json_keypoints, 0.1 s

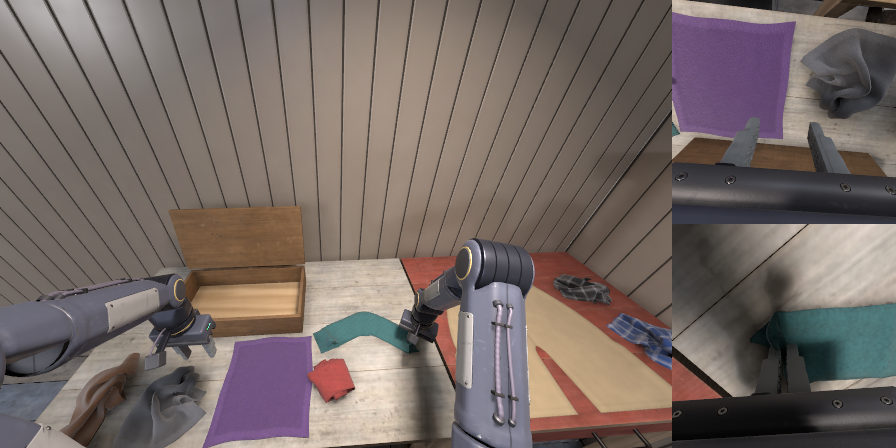R 463 -302 16, 3 5 -100, 54 84 6, 5. L 368 310 221, 0 -1 -100, 0 100 -1, 51. Base. Camera 61 -7 796, 83 -6 -56, -8 -100 0
{"right": {"points": [459.3, -308.0, 135.9, 455.7, -312.9, 15.4, 469.5, -291.6, 16.8]}, "left": {"points": [367.5, 310.3, 341.5, 368.1, 345.0, 221.3, 367.8, 274.0, 221.7]}, "base": [0.0, 0.0, 0.000]}

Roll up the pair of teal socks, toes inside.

{"right": {"points": [460.7, -304.9, 137.2, 455.2, -312.6, 16.8, 470.1, -289.7, 17.8]}, "left": {"points": [367.6, 310.4, 341.5, 368.2, 345.1, 221.3, 367.9, 274.1, 221.7]}, "base": [0.0, -0.1, 0.000]}
